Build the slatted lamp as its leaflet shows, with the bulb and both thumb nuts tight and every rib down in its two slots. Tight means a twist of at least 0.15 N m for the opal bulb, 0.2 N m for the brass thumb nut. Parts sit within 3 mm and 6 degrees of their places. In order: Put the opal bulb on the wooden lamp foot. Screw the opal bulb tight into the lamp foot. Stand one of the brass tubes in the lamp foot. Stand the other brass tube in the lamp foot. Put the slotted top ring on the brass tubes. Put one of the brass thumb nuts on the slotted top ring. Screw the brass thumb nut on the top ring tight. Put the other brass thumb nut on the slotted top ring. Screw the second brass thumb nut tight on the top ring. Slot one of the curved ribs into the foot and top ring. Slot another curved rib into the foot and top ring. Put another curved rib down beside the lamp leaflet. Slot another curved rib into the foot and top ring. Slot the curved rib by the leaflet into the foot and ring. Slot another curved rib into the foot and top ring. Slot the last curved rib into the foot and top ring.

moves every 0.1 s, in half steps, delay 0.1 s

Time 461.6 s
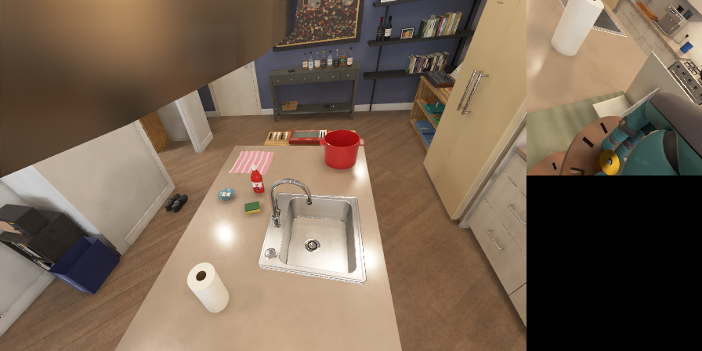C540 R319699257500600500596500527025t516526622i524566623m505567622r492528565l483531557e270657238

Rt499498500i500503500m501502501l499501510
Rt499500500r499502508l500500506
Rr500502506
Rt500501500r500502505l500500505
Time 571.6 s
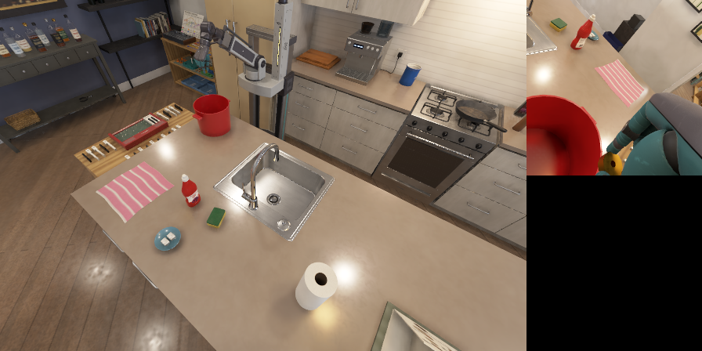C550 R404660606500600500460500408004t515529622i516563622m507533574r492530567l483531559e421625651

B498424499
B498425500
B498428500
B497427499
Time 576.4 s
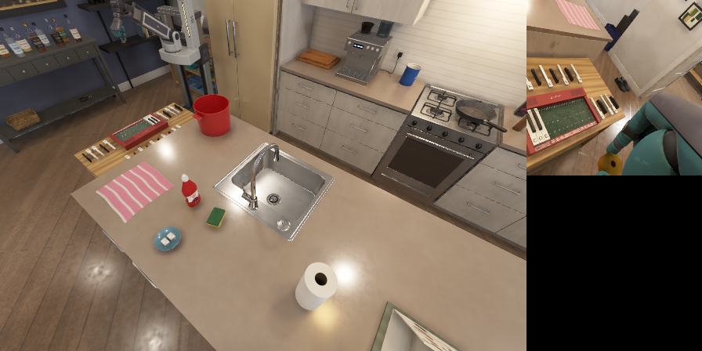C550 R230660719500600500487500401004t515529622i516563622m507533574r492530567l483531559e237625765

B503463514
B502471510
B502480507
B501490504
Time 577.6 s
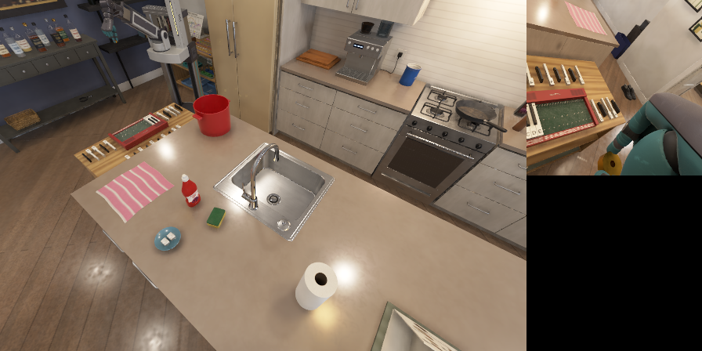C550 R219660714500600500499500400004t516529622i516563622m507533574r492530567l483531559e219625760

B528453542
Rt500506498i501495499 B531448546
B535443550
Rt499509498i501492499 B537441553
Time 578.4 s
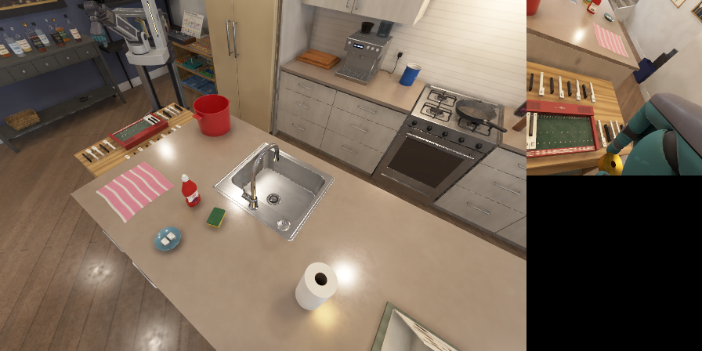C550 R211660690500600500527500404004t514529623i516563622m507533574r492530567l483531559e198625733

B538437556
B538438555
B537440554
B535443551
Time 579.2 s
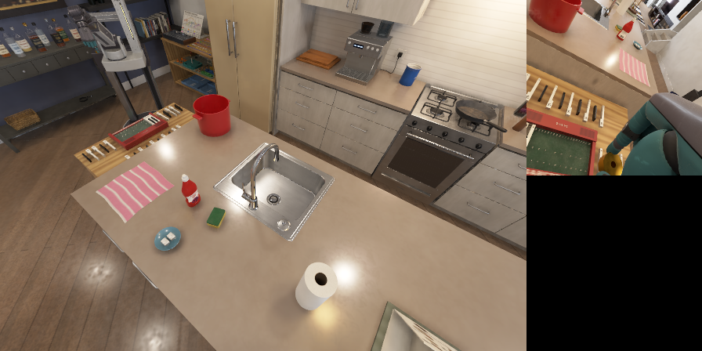C550 R210660664500600500555500416003t514529623i516562622m507533574r492530567l483531559e186625702

B520466530
B517472525
B513479519
B508485513
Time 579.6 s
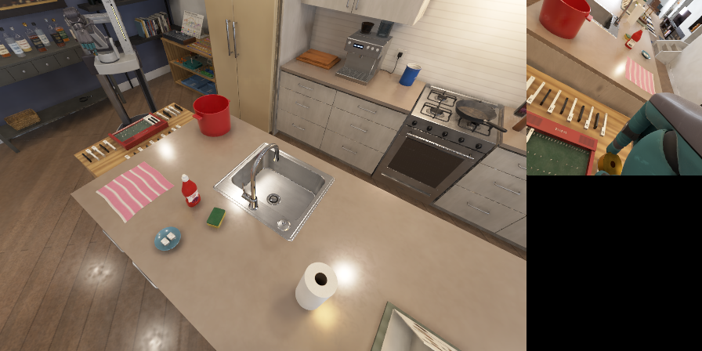C550 R211660656500600500561500421003t515529623i516563622m507533574r492530567l483531559e184625694

B504491507
B501496503
B500495504
B500490507
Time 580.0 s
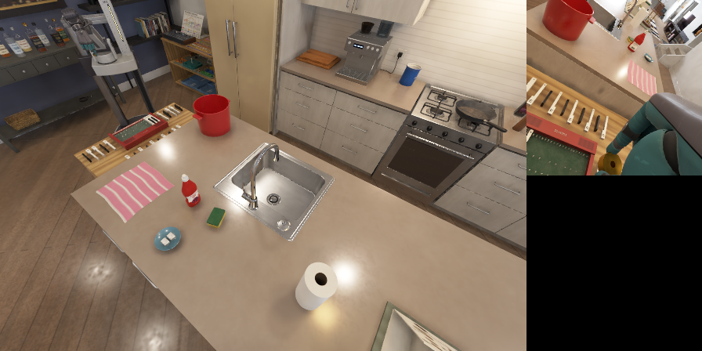C550 R212660655500600500563500422003t515529623i516563622m507533574r492530567l483531559e183625692

B500484511
B501478514
B501472518
B501467522
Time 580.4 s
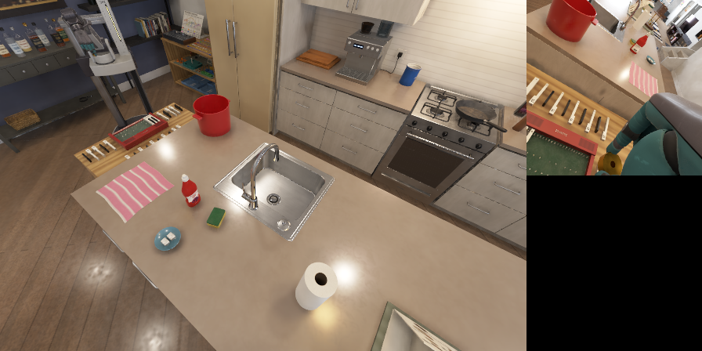C550 R210660654500600500566500425003t515529623i516563622m507533574r492530567l483531559e179625690

B501461526
B501455530
B501451533
B502447535
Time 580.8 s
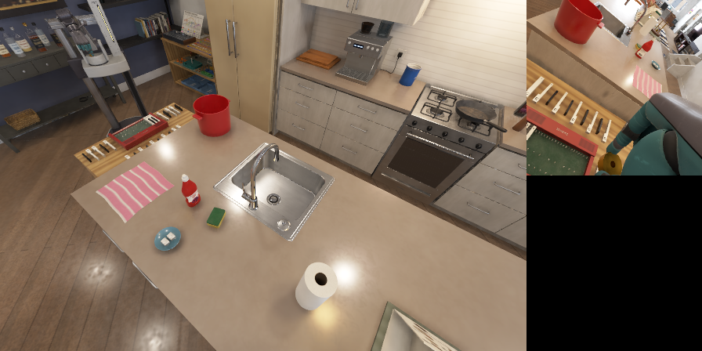C550 R205660652500600500571500430003t515529623i516563622m507533574r492530567l483531559e171625684

B502443538
B503439541
B503435544
B503432545
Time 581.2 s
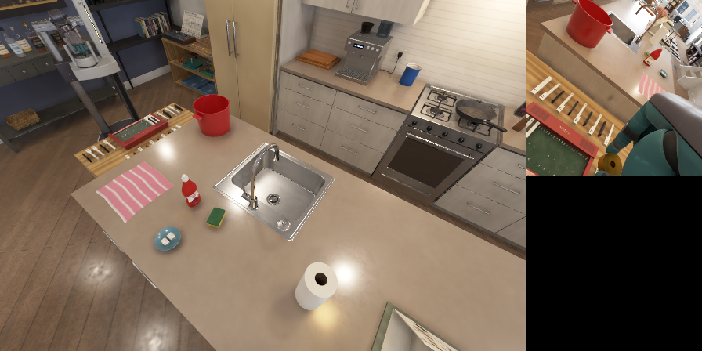C550 R197660646500600500580500440003t515529623i516563622m507533574r492530567l483531559e161625675

B503429547
B504427548
B504427549
B504424551
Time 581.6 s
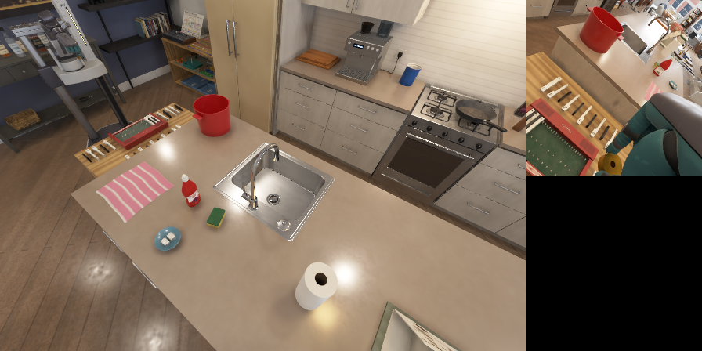C550 R191660641500600500587500450003t515529623i516563622m507533574r492530567l483531559e150625663

B504424551
B504423551
B504423551
B504423551
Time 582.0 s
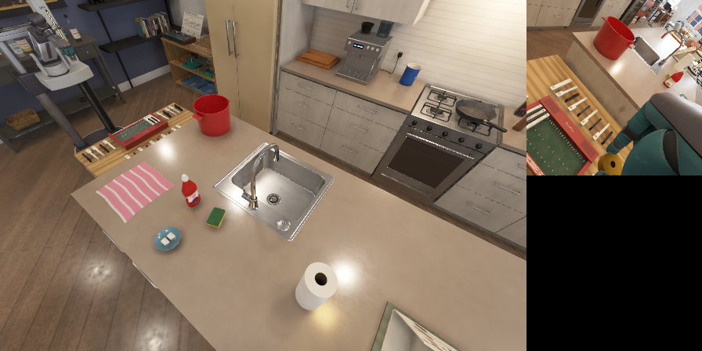C550 R184660633500600500593500463003t515529623i516563622m507533574r492530567l483531559e140625649

B503425551
Rt501510497 B503425550
B504428548
B504430547
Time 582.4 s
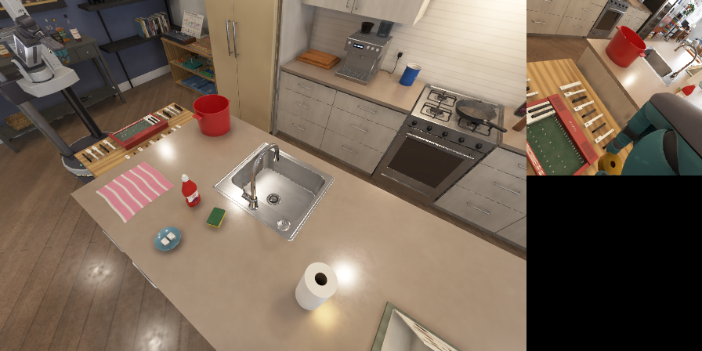C550 R178660624500600500597500477003t515529623i516563622m507533574r492530567l483531559e132625634

B503433545
B503436543
B503439540
B502443538
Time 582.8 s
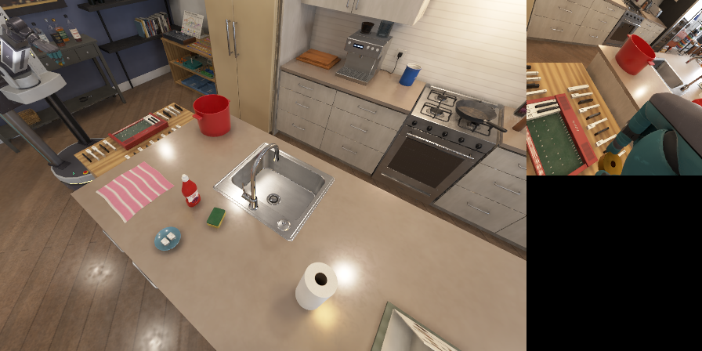C550 R174660615500600500600500492003t515529623i516563622m507533574r492530567l483531559e128625620

B502448535
B502451533
B501457528
B501462525
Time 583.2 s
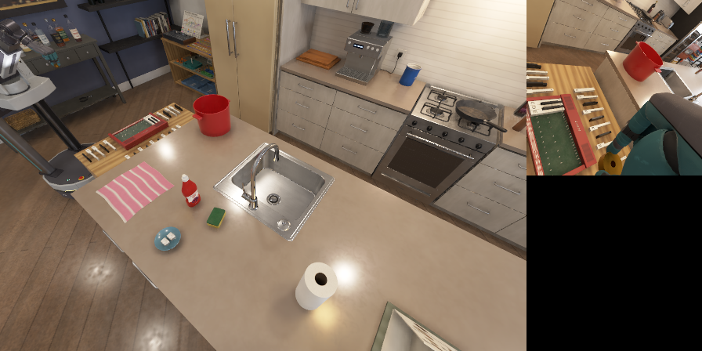C550 R172660609500600500600500500003t515530623i516563622m507533574r492530567l483531559e125625609

B501467522
B501473518
B500478515
B500484511
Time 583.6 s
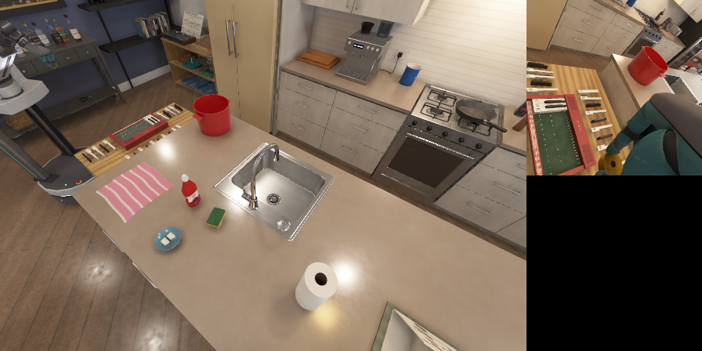C550 R171660604500600500600500507003t515530623i516563622m507533574r492530567l483531559e124625603

B500490507
hold
B500496502
B499493504
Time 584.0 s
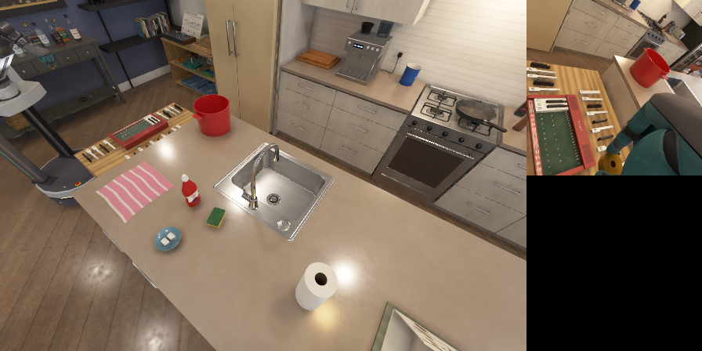C550 R171660604500600500600500508003t515530623i516563622m507533574r492530567l483531559e124625601

B498487508
B498481512
B497474516
B497469519
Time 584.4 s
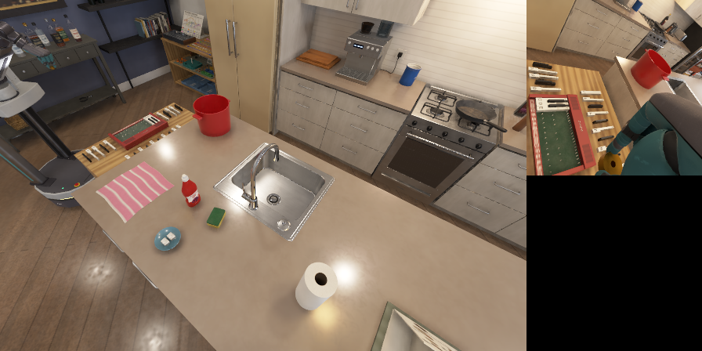C550 R170660602500600500599500511003t515530623i516563622m507533574r492530567l483531559e123625597

B496464522
B496459526
B495454529
B495449531
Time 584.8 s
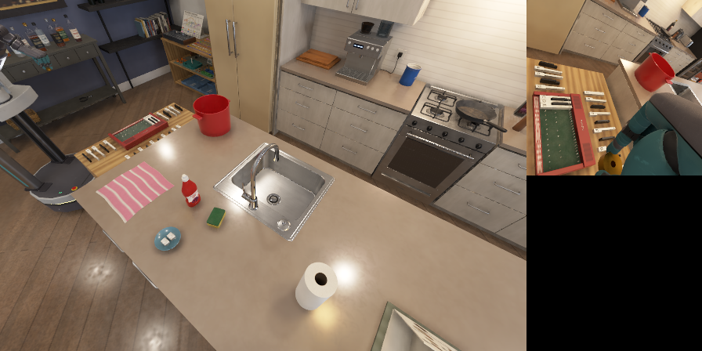C550 R167660596500600500598500518003t515530623i516563622m507533574r492530567l483531559e120625587

B495446533
B495441537
B495438538
B494435540
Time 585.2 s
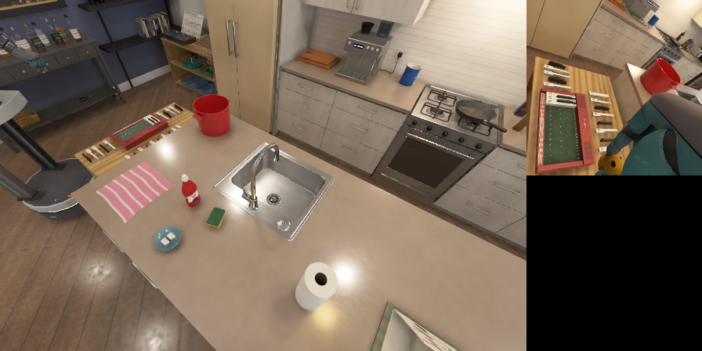C550 R164660587500600500596500527003t515530623i516563622m507533574r492530567l483531559e118625574

B494432542
B494430543
B494429544
B494428545
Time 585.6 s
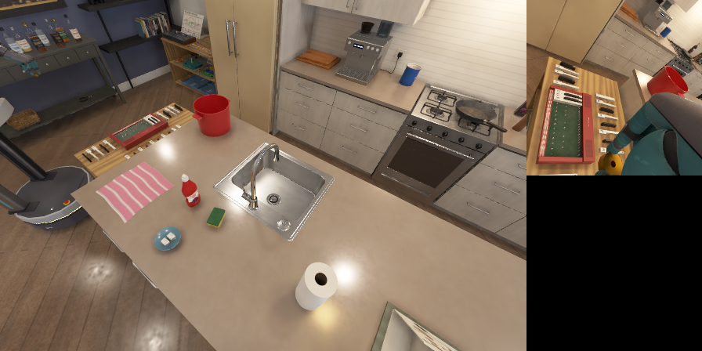C550 R161660576500600500592500539003t515530623i516563622m507533574r492530567l483531559e117625557

B494427545
B494428545
B494428545
B494429544
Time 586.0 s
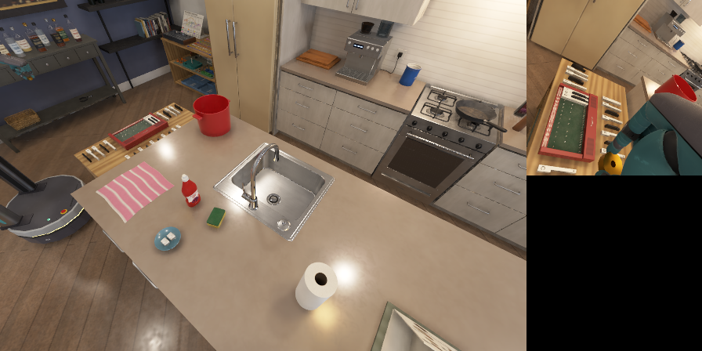C550 R159660564500600500586500551003t515530623i516563622m507533574r492530567l483531559e119625539

B494430543
B494432542
B495436540
B495438538
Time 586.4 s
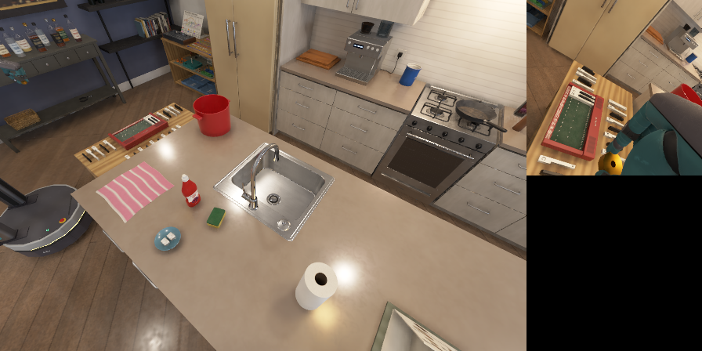C550 R160660552500600500579500561003t515530623i516563622m507533574r492530567l483531559e122625523

B495440537
B495445534
B495448532
B495453529
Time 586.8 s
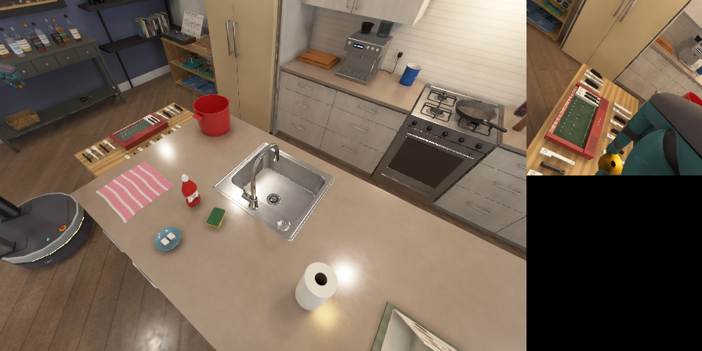C550 R161660542500600500572500570003t515530623i516563622m507533574r492530567l483531559e127625510

B496458527
B496463523
B497468519
B497473516
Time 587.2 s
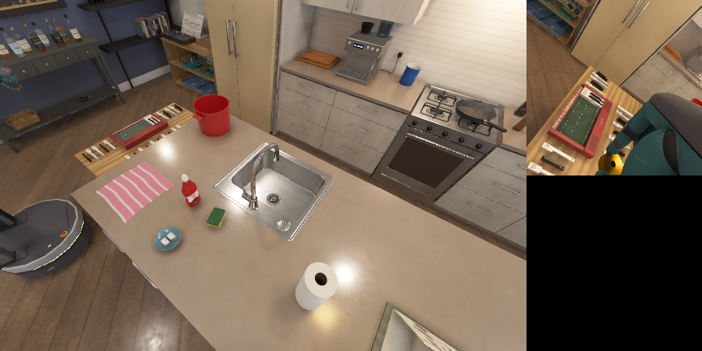C550 R162660536500600500567500574003t515530623i516563622m507533574r492530567l483531559e130625502

B498480513
B498486509
B499491506
hold
